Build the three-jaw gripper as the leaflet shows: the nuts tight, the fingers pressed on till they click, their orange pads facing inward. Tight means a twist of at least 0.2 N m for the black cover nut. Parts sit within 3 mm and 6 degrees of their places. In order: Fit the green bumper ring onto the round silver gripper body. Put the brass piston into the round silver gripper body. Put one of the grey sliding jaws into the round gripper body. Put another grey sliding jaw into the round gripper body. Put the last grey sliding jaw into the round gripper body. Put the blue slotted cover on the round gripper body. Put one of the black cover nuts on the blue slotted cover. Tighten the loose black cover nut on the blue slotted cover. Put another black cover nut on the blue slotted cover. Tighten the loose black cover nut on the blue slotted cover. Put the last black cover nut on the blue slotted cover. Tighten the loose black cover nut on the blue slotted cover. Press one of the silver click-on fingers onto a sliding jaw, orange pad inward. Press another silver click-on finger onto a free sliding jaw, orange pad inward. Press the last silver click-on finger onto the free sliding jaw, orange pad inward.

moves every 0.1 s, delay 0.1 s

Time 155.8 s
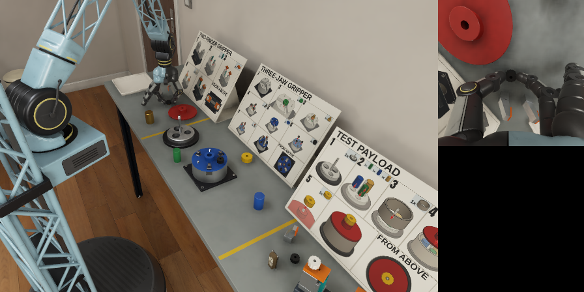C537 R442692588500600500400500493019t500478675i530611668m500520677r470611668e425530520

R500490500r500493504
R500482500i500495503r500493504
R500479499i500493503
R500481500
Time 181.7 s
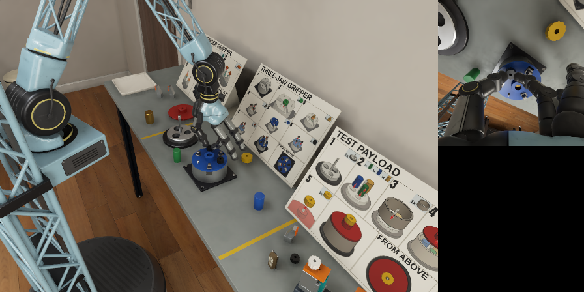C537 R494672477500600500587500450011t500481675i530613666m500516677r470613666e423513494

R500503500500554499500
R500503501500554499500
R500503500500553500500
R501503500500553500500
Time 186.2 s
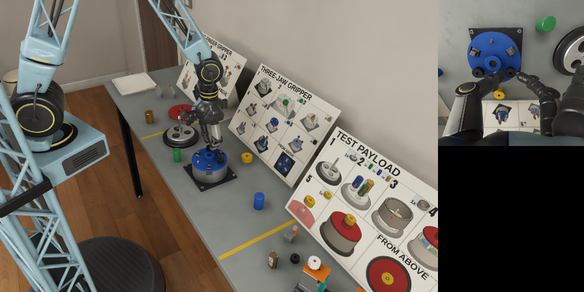C537 R494671478500600500448500586025t500475676i530625657m500523678r470624657e428507465

R500501500500455500500t500505500m500496500
R500502500500462500500t500505500m500495500
R500504500500475500500t500505500m500495500
R500505500500491500500t500504500m500495500e504502501
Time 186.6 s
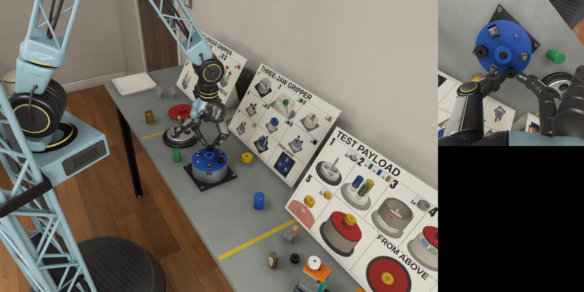C537 R494672478500600500407500536018t500478676i530625657m500520678r470624657e430508458

R500504500500510500500t500504499i500499501m500495499r500499501
R500502501500526500500t500504498i500497503m500493497r500496504
R500502500500540500500i500496504r500495505
R500502500500549500500i500496504m500494498r500492506
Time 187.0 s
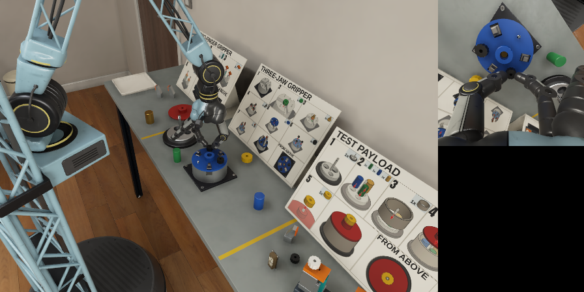C537 R494673478500600500407500537013t500481676i530624657m500517678r470624657e431508460

R500502501500554500500i500496503r500496503
R500502500500555500500
R500502500500555500500t500504499i500498501r500497502
R500502500500554500500i500496503
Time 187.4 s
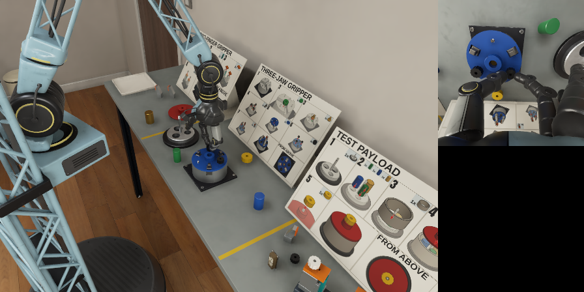C537 R494673478500600500460500592012t500481675i530618662m500516677r470617663e429508466

R500502500500554500500e496503522
R500502500500555500500
R500502501500555500500
R500502500500555500500
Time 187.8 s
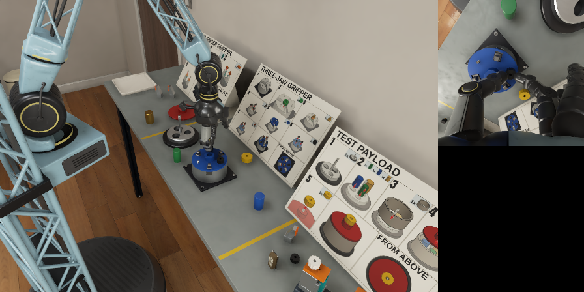C537 R494673478500600500535500594012t500481675i530615665m500516677r470614665e427509475

R500502500500554500500
R499502500500554500500e497505524
R500502500500555500500
R500502500500555500500
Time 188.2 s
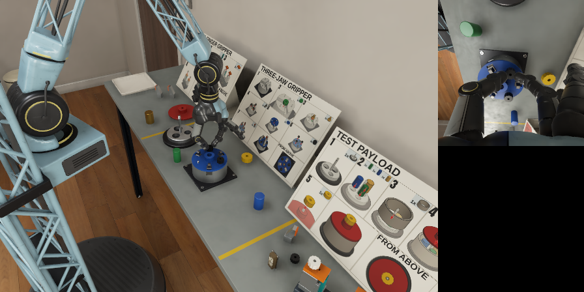C537 R494673478500600500590500543012t500481676i530614665m500516677r470614665e425510483

R500502500500555500500
R500503500500554500500
R500503500500554500500e495511529
R500502500500555500500
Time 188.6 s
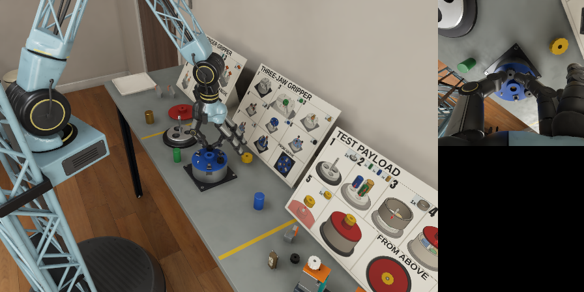C537 R494673477500600500595500468012t500481676i530614665m500516677r470614665e424513492

R500502501500555500500
R500503500500554500500
R500503500499553500500
R500503500499553500500
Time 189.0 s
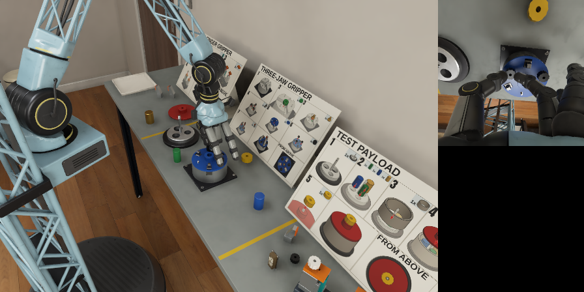C537 R494673477500600501546501411011t500481675i530614665m500516677r470614665e421518504

R500503500499553499500e496519534
R500503499500552499500
R500503500500552500500
R500503499500551500500
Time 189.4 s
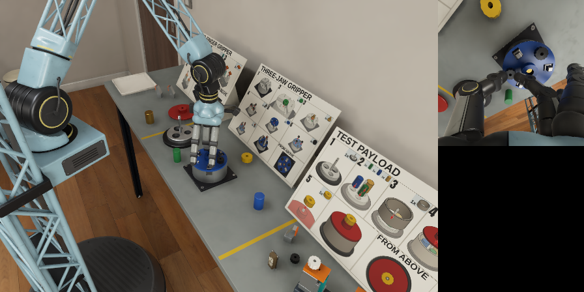C537 R494672478500600500482500402011t500481675i530614665m500516677r470614665e419524516

R500503499499550500500t500505498i500499501m500497499e496525532
R500503499499545500500
R501503499499537500500
R501503499500522500500
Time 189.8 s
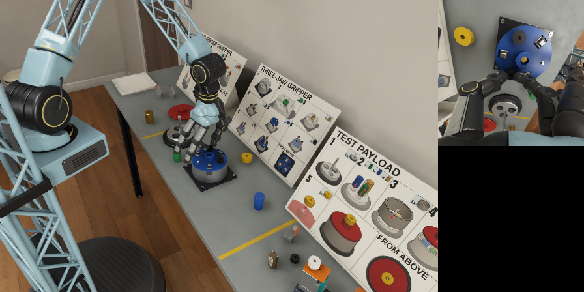C537 R494672478500600500418500442011t500481675i530614666m500516677r470614665e417532527

R500502499500509500500t500504499i500501499
hold
hold
R500499499t500503499i500499500
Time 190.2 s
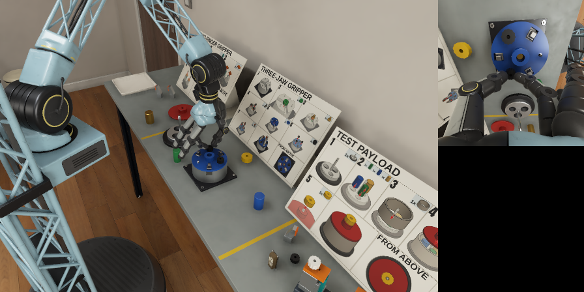C537 R494672478500600500409500459011t500481675i530614666m500516677r470614665e417535530

R500496499500498500500t500501500i500499501m500499500
R500496499500487500500t500499500m500501500
R500498500500473500500
R501499500500461500500t500494501i500505496m500506501r500505497e502484481
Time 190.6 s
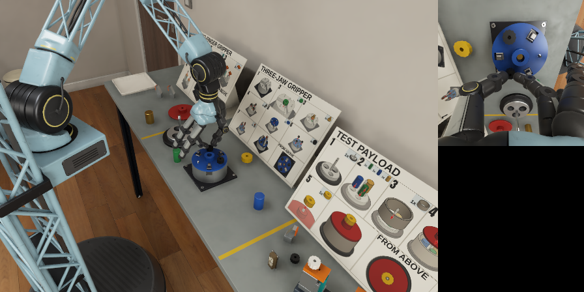C537 R494671478500600500412500452009t500482675i530614666m500515677r470614665e416533529

R501499500500454500500t500494501i500508494m500506501r500508494
R500499500500451500500i500508493m500505501r500507494
R500499500500450500500i500506495m500503501r500504496
R500500500500450500500t500498500r500503497
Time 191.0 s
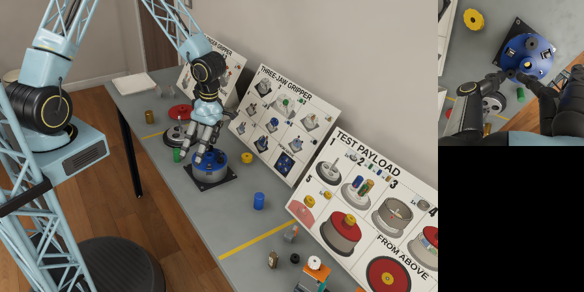C537 R494671478500600500456500410021t500477676i530620661m500521678r470619662e418526519

R501500501500449500500i500502498r500506495e504484473
R500499500500449500500i500501499m500501500
R500499500500448500500r500505496
R500499500500448500500r500503497
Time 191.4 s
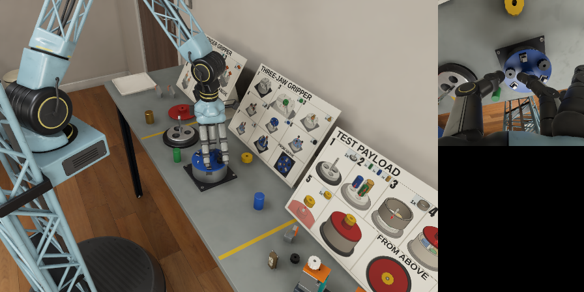C537 R494671478500600500528500404024t500475676i530624658m500522678r470622660e419519507

R501500500500447500500
R501500501500447500500
R500500500500447501500e505492476
R500499500500447501500
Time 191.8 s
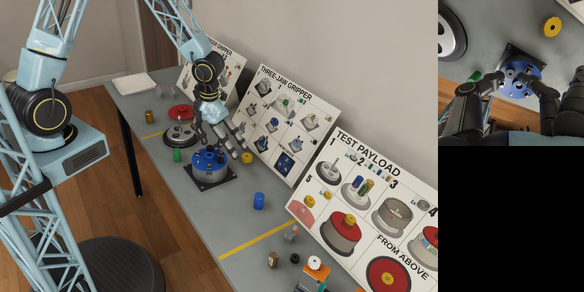C537 R494671478501600500587499450025t500475676i530625657m500523678r470624657e422513495

R499500501501447500500
R500499501501447500500
R500499500500448500500
R500500501500448500500e504496482
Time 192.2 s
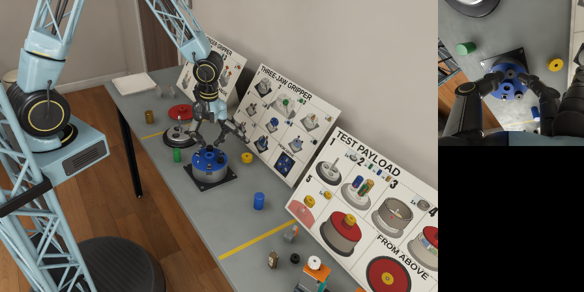C537 R494671478500600500597500525025t500475676i530625657m500523678r470625657e424510485

R499500500500447500500
R500500499500448500500
R500500500500449500500
R500500500500449500500
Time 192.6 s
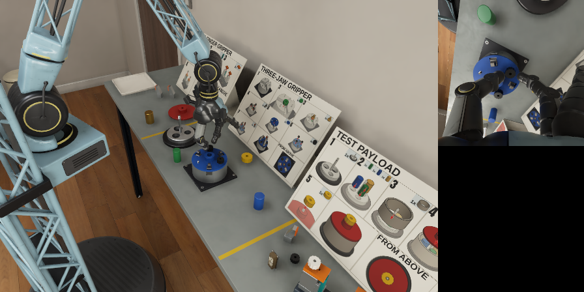C537 R494671478500600500553500585025t500475676i530625657m500523678r470625657e425509477

R499499500500449500500
R500499500500450500500
R500500500500450500500
R500500500500450500500e504499485
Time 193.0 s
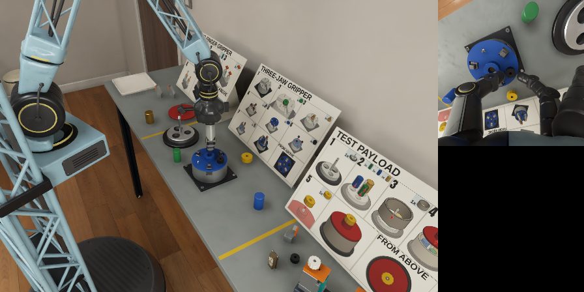C537 R494671478500600500482500598025t500475676i530625657m500523678r470625657e427508469

R500500500500449500500
R500500500500450500500t500501500m500499500
R500501500500455500500t500504500m500495500
R500503500500462500500t500505500
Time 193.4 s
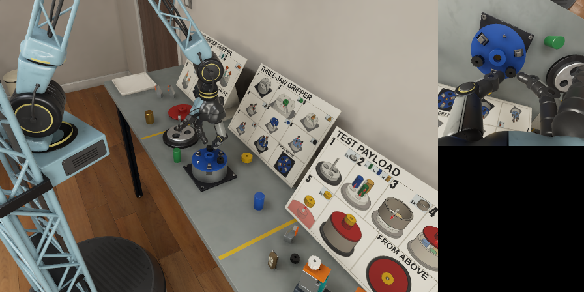C537 R494671478500600500421501561025t500475676i530625657m500523678r470625657e429507462

R500504500500475500500m500495500
R500506500500491500500t500505500m500495500
R499504500500510500500t500501500m500497499r500499501
R499502500501527500500t500504498i500496503m500493497r500496503
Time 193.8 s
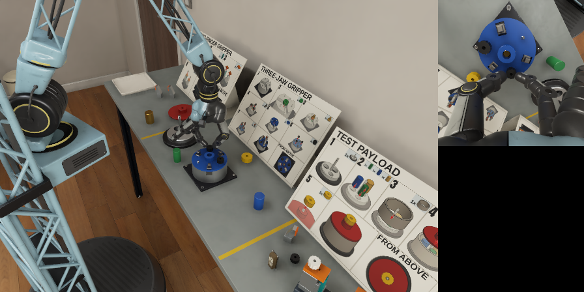C537 R494673478500600500404500528014t500480676i530625657m500518678r470625657e431508459

R500502500501541500500i500494505r500493506
R501502500500549500500t500505498i500493506m500494498r500493506e497501521
R500502500500553501500i500494505r500494505
R500502500500554501500i500495504r500495503
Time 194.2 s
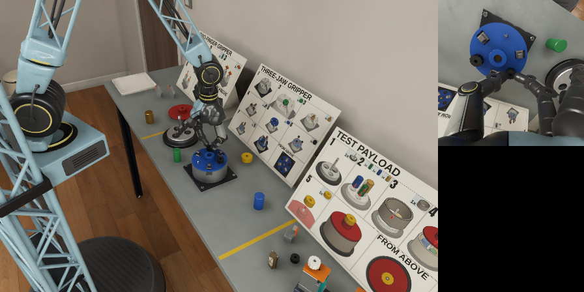C537 R494673478501600500429500570012t500480675i530619661m500516677r470619662e430508463

R500502499500554500500r500497502
R500502500499554500500
R500502500500554500500
R500502500500554501500
